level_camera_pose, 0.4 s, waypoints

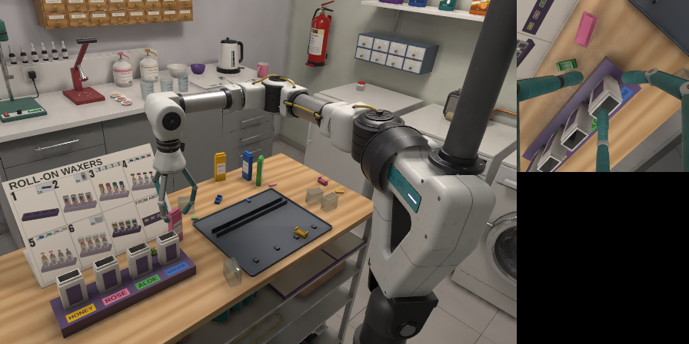R -207 641 870, 0 100 0, 76 0 -65, 53, tips 0 -34 199, 28 16 199, -28 16 199. Base. Camera 811, 3 49 87, 100 -6 0
R448660467500600500576500435053t500500500i500500500m500500500 B500500500

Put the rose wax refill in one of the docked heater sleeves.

R447662485500600499584500446054t500501499i501500500m499500500
